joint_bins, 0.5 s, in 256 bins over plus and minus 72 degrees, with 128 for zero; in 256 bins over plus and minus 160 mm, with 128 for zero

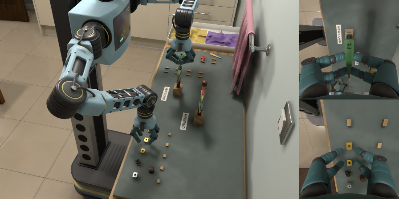R joints 92 83 -125 135 65 -67 54, 301 -288 60, 0 0 -100, 100 6 0, 27, tips 19 -22 131, 19 22 131, -19 21 131, -19 -21 131. L joints 88 28 -84 116 -89 95 92, 364 35 223, 0 0 -100, 100 5 0, 8, tips 19 12 108, 19 -13 109, -19 -9 108, -19 9 108. Torso joints 715. Base. Camera 527 -1064 976, -20 73 -66, 96 27 2

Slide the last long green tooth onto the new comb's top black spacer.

128 128 128 128 128 128 128 63 128 128 128 128 128 128 128 128 128 128 128 128 126 128 126 128 125 126 128 0 128 128 128 128 128 128 128 128 128 128 128 128 128 128 128 128
